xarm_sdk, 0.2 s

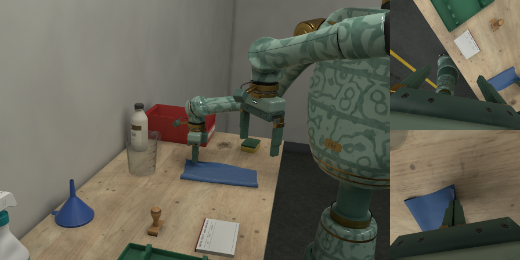R 302 -502 932, 2 1 -100, -64 -77 -2, 2. L 412 -4 1211, 0 0 -100, 0 -100 0, 110. Camera 989 680 1570, -47 -81 -35, -87 49 3
right.set_servo_cartesian([301.9, -501.6, 932.3, -178.8, -0.2, -40.0])
right.set_gripper_position(13)
left.set_servo_cartesian([412.1, -3.5, 1211.2, -180.0, 0.0, 0.1])
left.set_gripper_position(850)

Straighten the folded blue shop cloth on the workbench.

right.set_servo_cartesian([305.0, -500.2, 920.8, -178.8, -0.3, -40.0])
right.set_gripper_position(0)
left.set_servo_cartesian([411.9, -3.4, 1211.3, -180.0, 0.0, 0.1])
